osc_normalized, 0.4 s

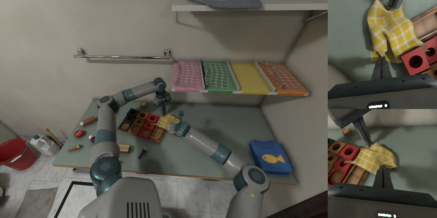R 540 359 41, 33 56 -76, 70 -69 -21, 2. L 578 525 15, 1 -9 -100, -99 -13 0, 3. Base. Camera 107 -87 834, 44 56 -71, 77 -63 -3

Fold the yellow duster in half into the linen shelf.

[0.000, 0.000, 0.000, 0.000, 0.000, 0.000, 0.98, -0.013, 0.003, 0.054, 0.010, -0.012, 0.000, 0.99, 0.000, 0.000, 0.000]
